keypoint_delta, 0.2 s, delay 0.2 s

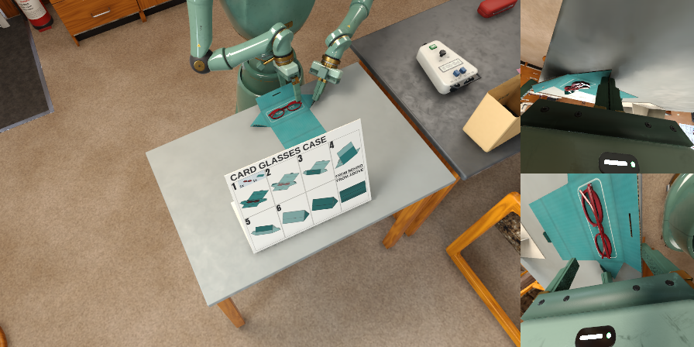R 45 1141 954, 17 93 -33, -42 37 83, 110. L 142 1184 957, -37 74 -57, 84 0 -54, 0. Base. Camera 1201, -5 88 47, 100 6 0

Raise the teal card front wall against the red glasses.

R502498496498500504502498496 L499506499497503504505503500
